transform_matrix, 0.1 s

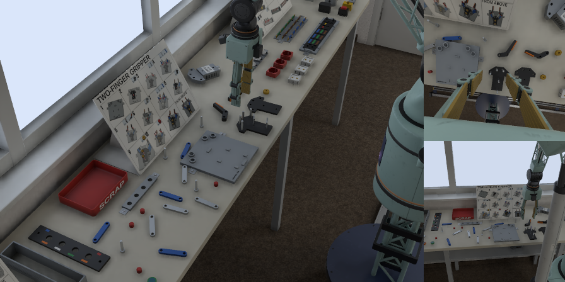R 644 71 953, 1 0 -100, 1 -100 0, 74. Base. Camera -1 1554 2105, 35 -68 -65, -89 -46 0
matrix: 1.000 0.013 0.013 0.644 0.013 -1.000 0.003 0.071 0.013 -0.003 -1.000 0.953; gripper: 0.074
base: 0.000 0.000 0.000

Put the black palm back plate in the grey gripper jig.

matrix: 1.000 0.020 -0.001 0.599 0.020 -1.000 -0.004 0.056 -0.001 0.004 -1.000 0.918
